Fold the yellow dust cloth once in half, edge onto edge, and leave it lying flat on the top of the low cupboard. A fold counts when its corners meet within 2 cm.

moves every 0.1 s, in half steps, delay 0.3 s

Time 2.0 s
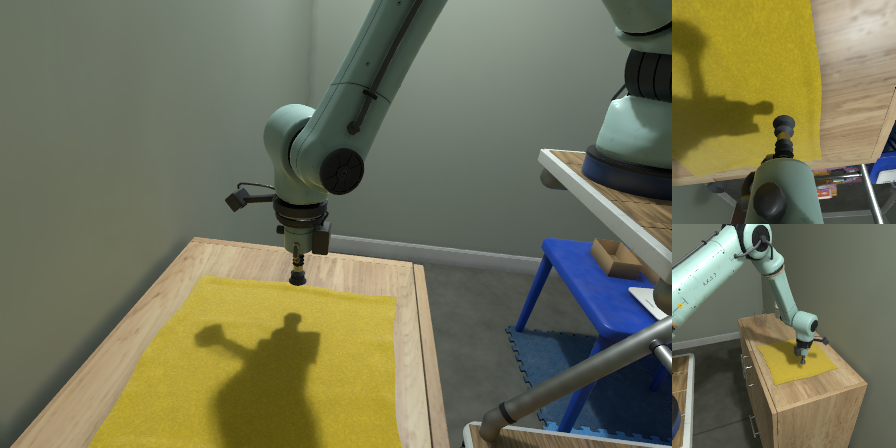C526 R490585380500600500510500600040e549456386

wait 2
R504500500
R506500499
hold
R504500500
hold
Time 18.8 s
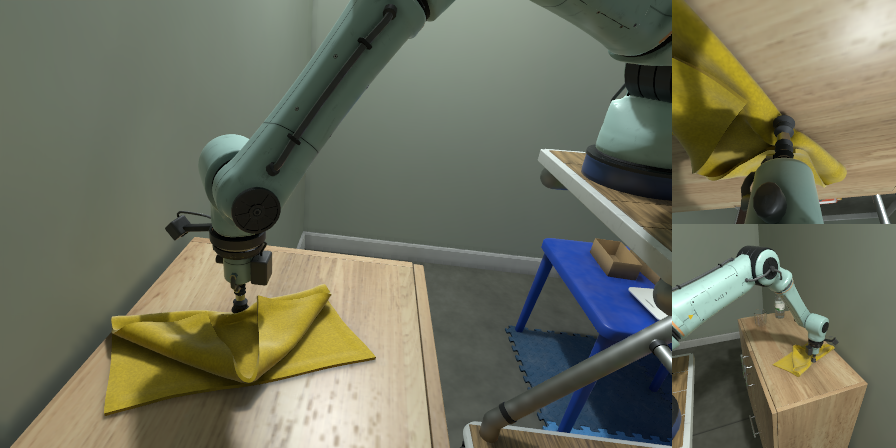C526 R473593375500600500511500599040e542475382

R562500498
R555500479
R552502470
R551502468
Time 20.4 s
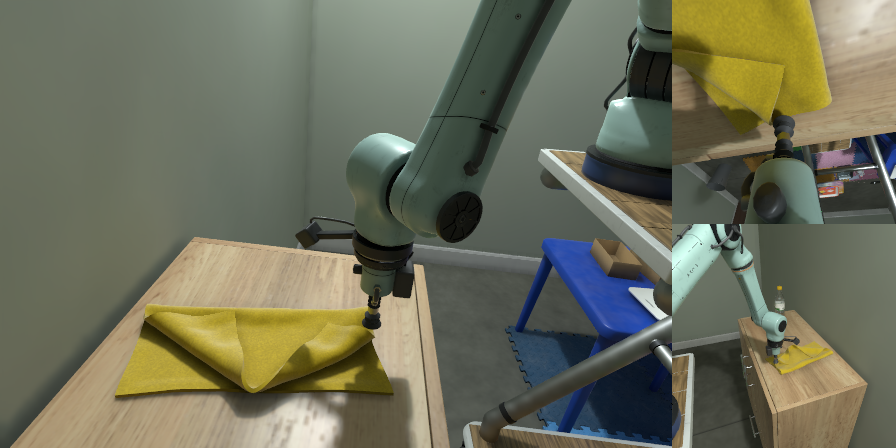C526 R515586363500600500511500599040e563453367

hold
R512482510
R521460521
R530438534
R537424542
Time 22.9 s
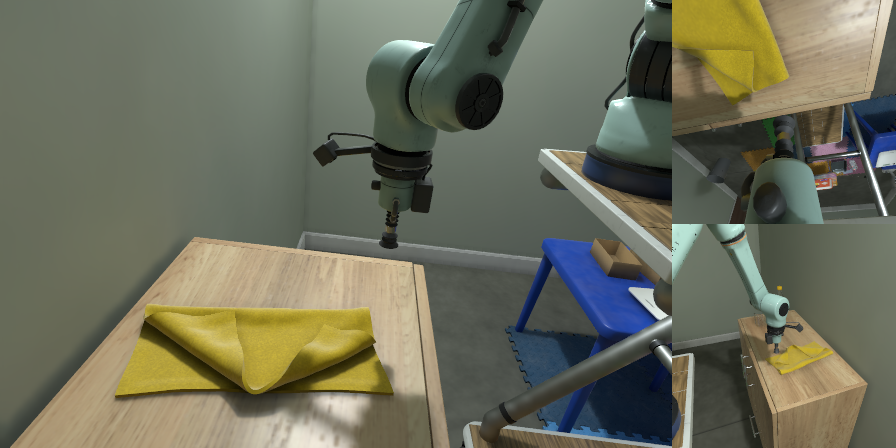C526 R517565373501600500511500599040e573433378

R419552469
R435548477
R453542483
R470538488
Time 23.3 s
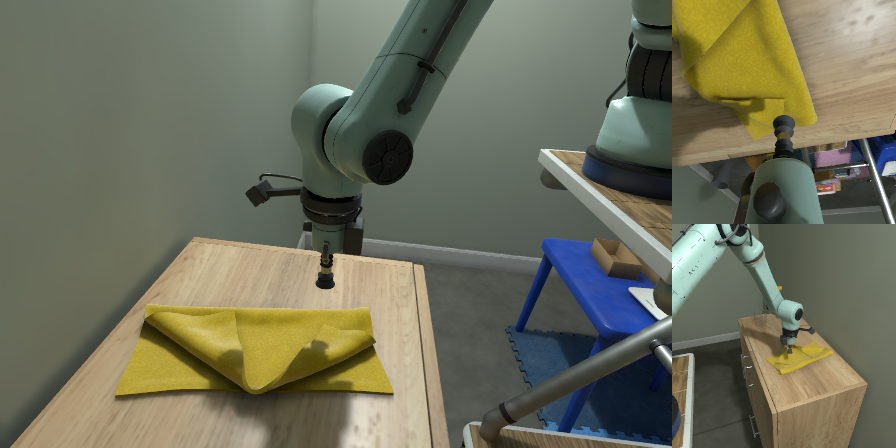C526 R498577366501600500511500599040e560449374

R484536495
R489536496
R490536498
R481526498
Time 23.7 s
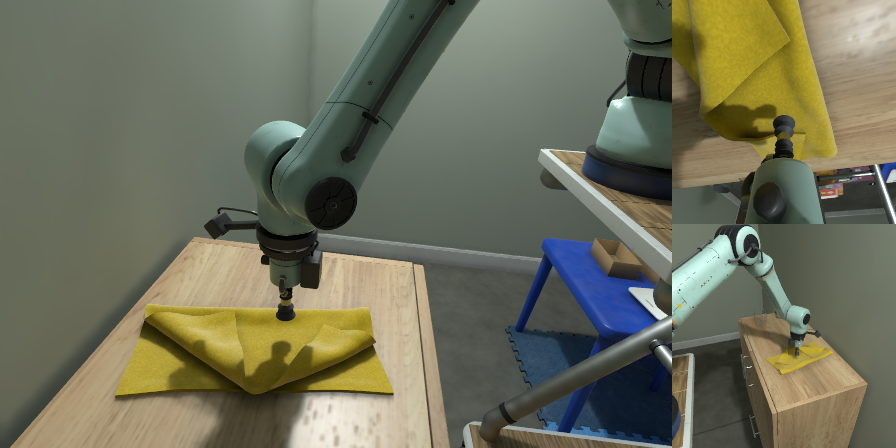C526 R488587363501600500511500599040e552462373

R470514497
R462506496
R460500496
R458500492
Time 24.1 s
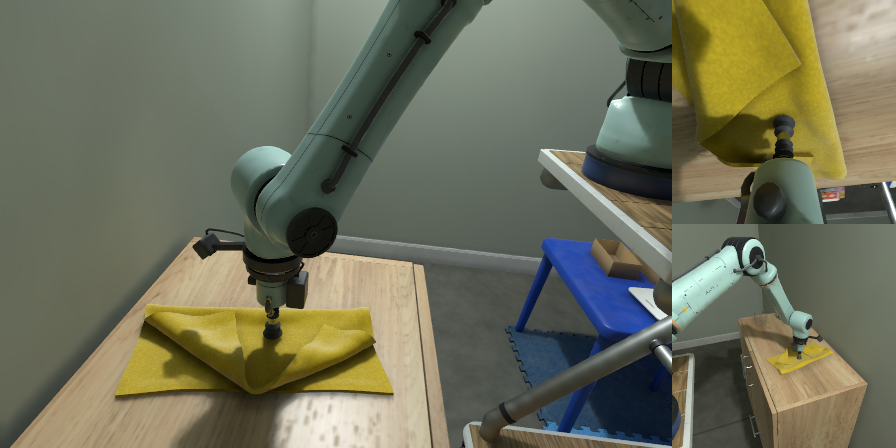C526 R484593362500600500511500599040e549470373

R457500486
R454500480
R453498474
R457500468
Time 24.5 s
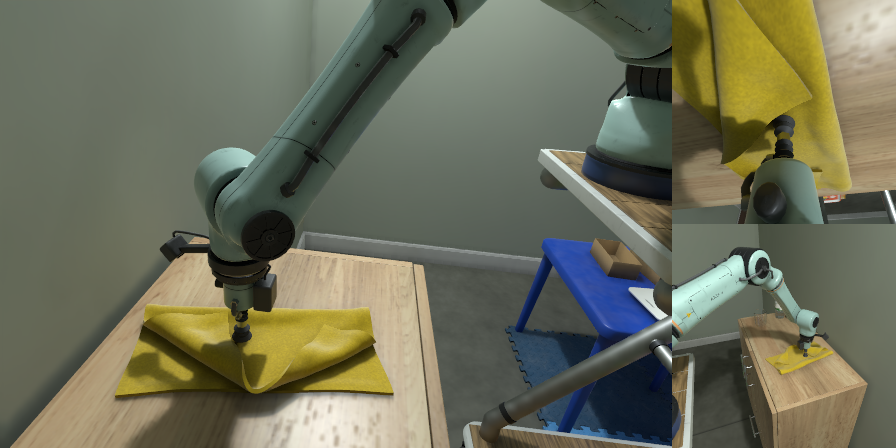C526 R475593361500600500511500599040e545476374

R461500462
R465498457
R477498458
R506500477
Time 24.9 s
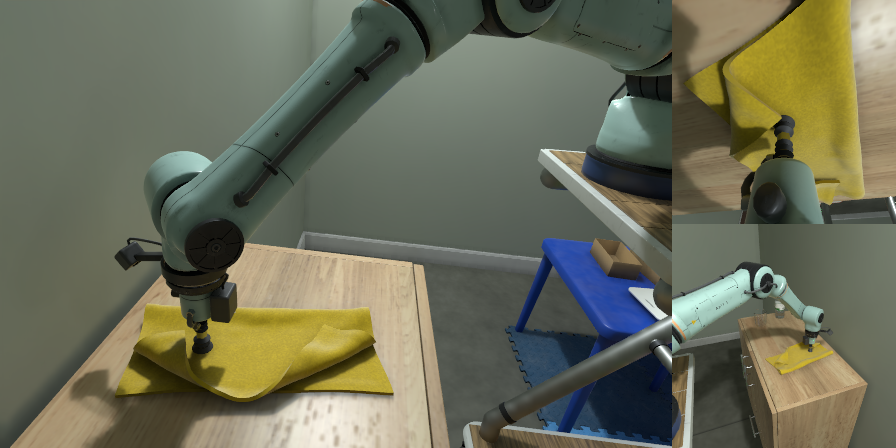C526 R463594354501600500511500599040e542487374

R537500502
R562498521
R575500534
R580500538
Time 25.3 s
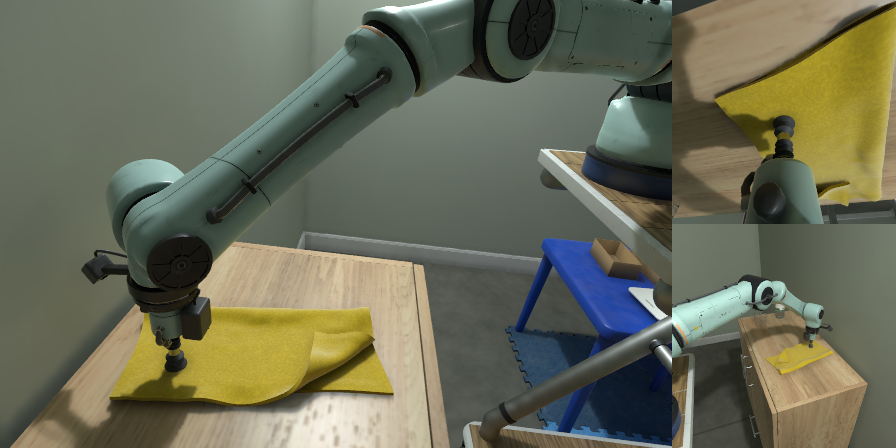C526 R459593348500600500511500599040e542497373

R580500538
R576498536
R569500530
R556500523
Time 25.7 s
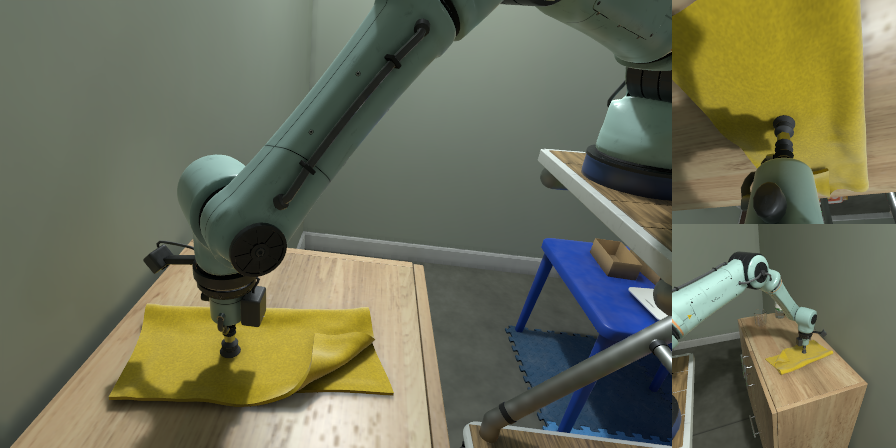C526 R475593355500600500511500599040e545480372

R544500516
R528500511
R513500504
R505500502
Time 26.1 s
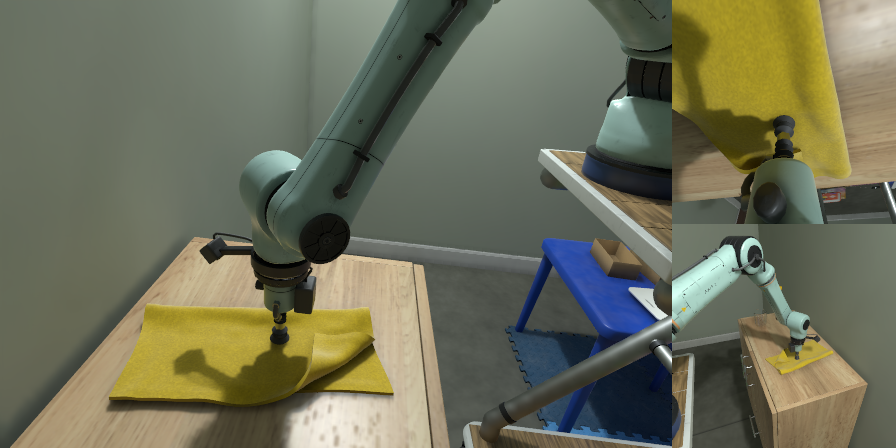C526 R488593361500600500511500599040e550469371

hold
R503500501
hold
R506500499
R517500489
R529500477
R543500474
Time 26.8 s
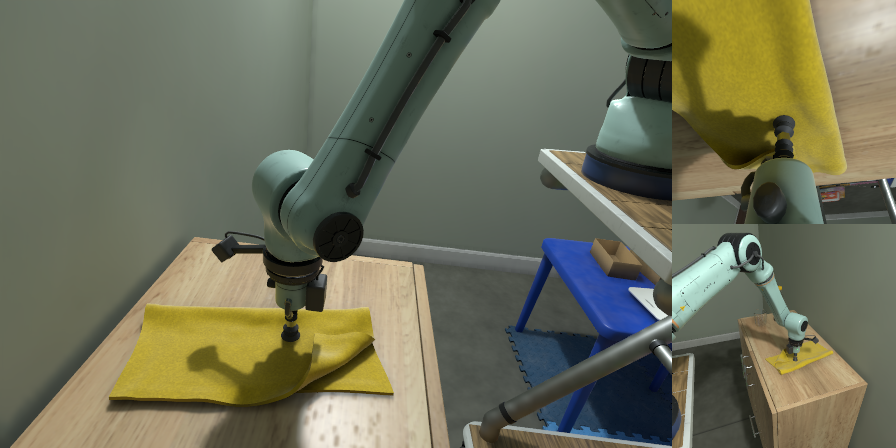C526 R490593362500600500511500599040e551467371

R551502477
R555500475
R556500474
R556500470
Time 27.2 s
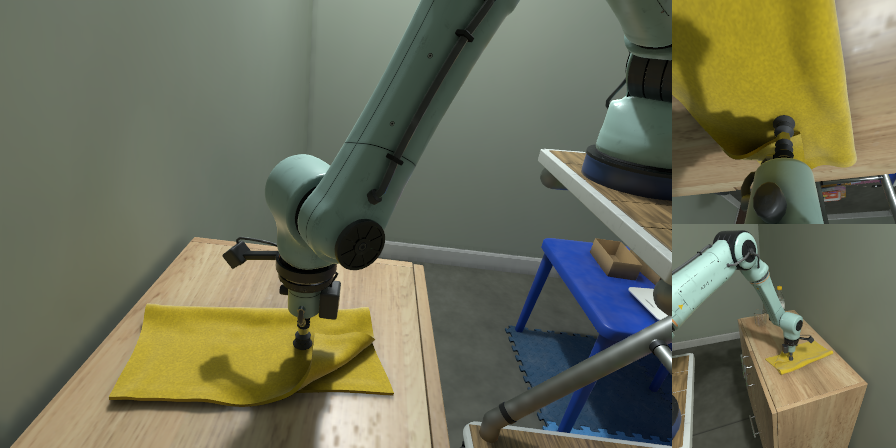C526 R494593359500600500511500599040e554466368

R552500465
R541488466
R528476470
R517466480
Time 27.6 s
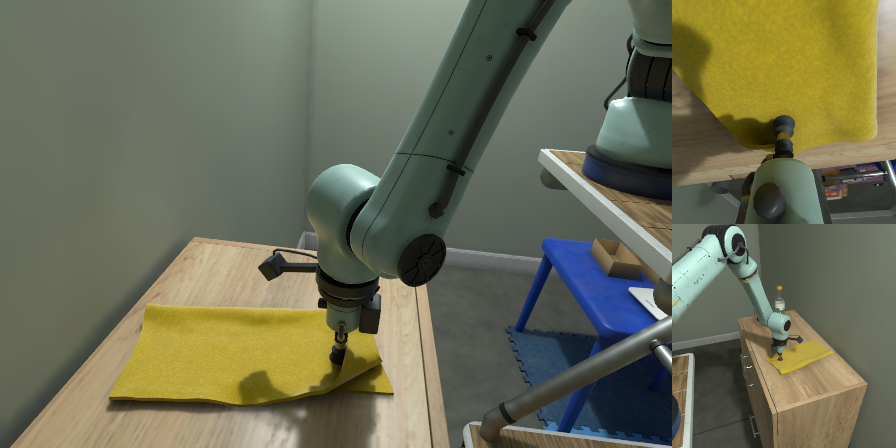C526 R507593353500600500511500599040e560462362

R508462489
R503474496
hold
R503500501
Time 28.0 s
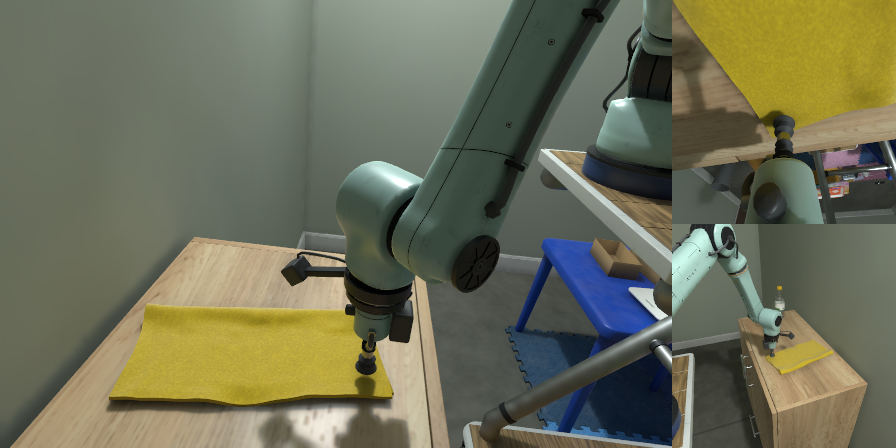C526 R513589347500600500511500599040e566458358

hold
R505498502
R513482507
R523462515
R534440523
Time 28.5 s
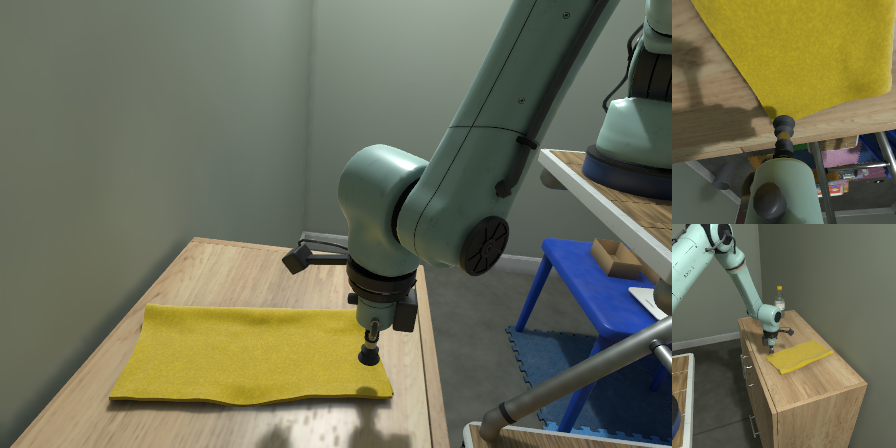C526 R513585346500600500511500599040e567456359

R543424528
R546420529
R543426528
R533444521
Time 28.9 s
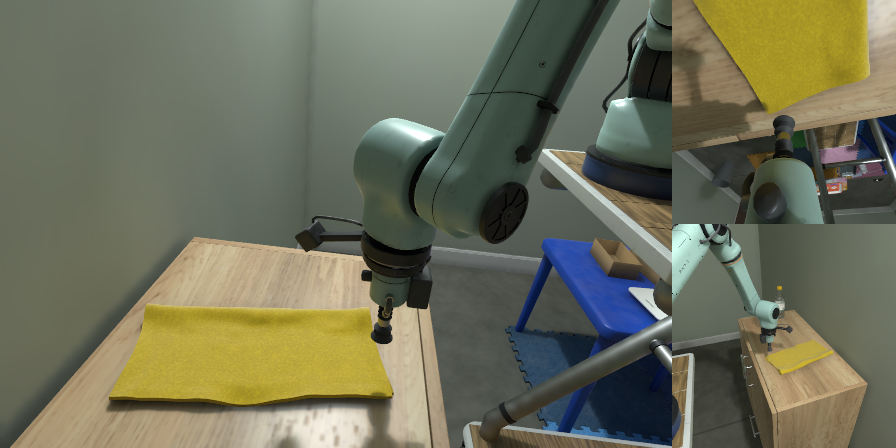C526 R517577349500600500511500599040e571448362

R522462513
R514480506
R508492503
R504498500
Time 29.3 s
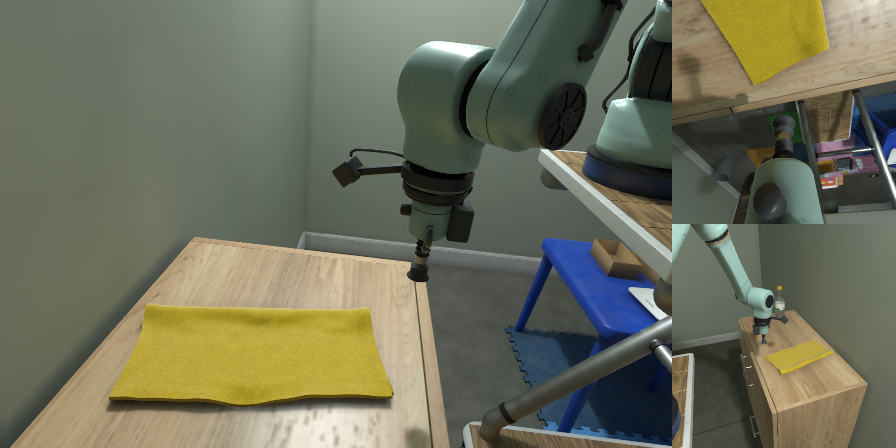C526 R525563354500600499511501599040e581433368

hold
hold
hold
hold
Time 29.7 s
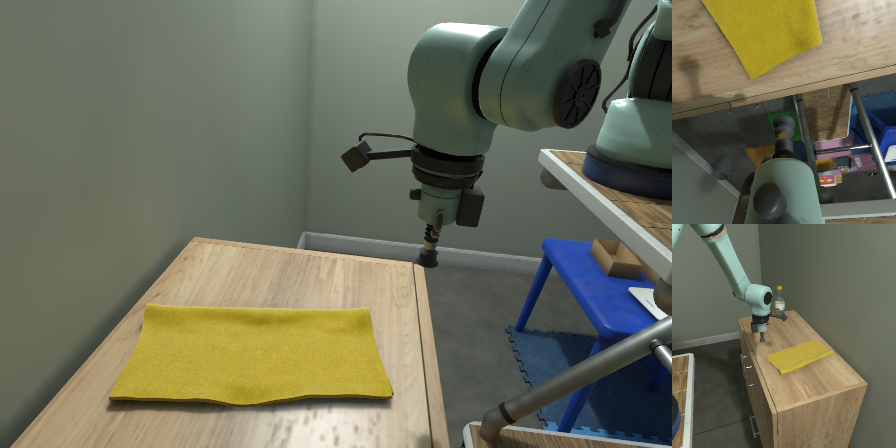C526 R527559356500600500511500599040e583431370

hold
hold
hold
hold
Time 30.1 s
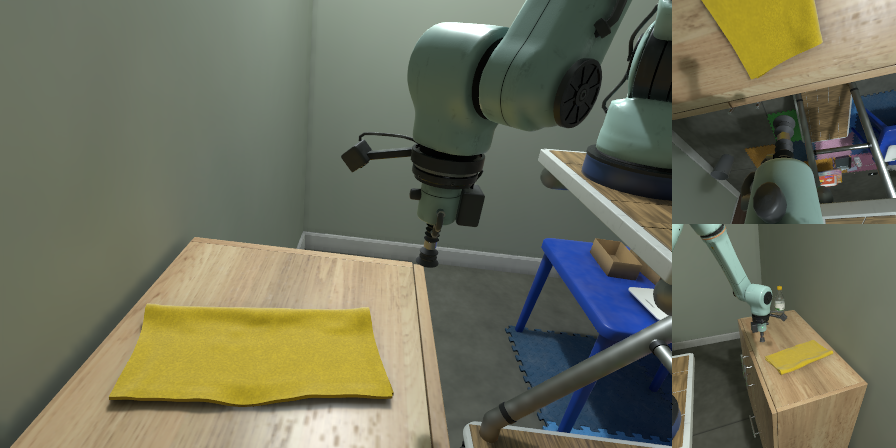C526 R527559356500600500511500599040e583431370

hold
hold
hold
hold
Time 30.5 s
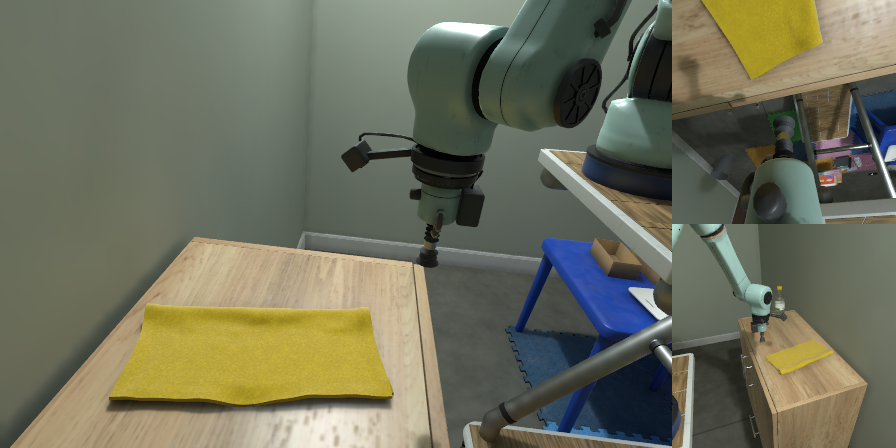C526 R527559356500600500511500599040e583431370

done
